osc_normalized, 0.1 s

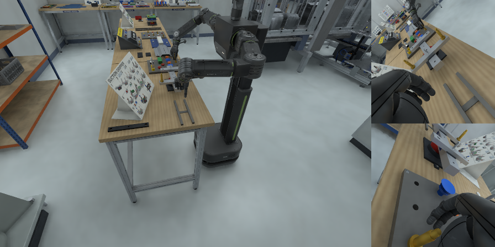R 347 -476 940, 0 1 -100, 50 87 0, 37, tips 13 14 104, 20 64 105, 5 64 105, -8 34 55, -18 33 50. L 468 355 1092, 0 0 -100, 1 100 0, 64, tips 12 -1 105, 17 -77 105, 4 -77 105, -11 -78 102, -23 -79 90. Base. Camera 663 1138 1595, -19 -71 -67, -97 24 2

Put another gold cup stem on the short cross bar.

[0.000, 0.000, 0.000, 0.000, 0.000, 0.000, 0.26, 0.000, 0.008, 0.000, 0.000, -0.008, 0.000, 0.000, -0.008, 0.000, 0.000, 0.000, 0.000, 0.000, 0.000, 0.000, 0.000, 0.000, 0.000, 0.000, 0.000, 0.000, -0.59, 0.000, 0.000, 0.000, 0.000, 0.000, 0.000, 0.000, 0.000, 0.000, 0.000, 0.000, 0.000, 0.000, 0.000, 0.000, 0.000, 0.000, 0.000]
